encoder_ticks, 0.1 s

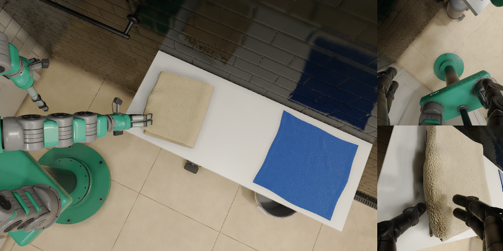R joints 7 -1 -20 33 77 7 -6, 596 -310 1060, 66 -28 -70, 33 -72 61, 41, tips 0 -30 145, 12 27 146, -12 28 146. L joints -33 5 -1 12 1 39 94, 433 -51 1248, 0 0 -100, -50 -86 0, 126, tips 0 75 145, 12 -74 147, -12 -74 147. Camera 525 -603 2175, 14 14 -98, 69 -72 0
2132,2037,1816,2422,2929,2123,1983,41,0,-30,145,12,27,146,-12,28,146,1667,2104,2042,2185,2062,2492,3118,126,0,75,145,12,-74,147,-12,-74,147

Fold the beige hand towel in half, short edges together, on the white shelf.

2131,2038,1818,2423,2929,2122,1981,44,0,-30,146,12,28,147,-12,29,147,1667,2104,2042,2185,2062,2492,3118,126,0,75,145,12,-74,147,-12,-74,147
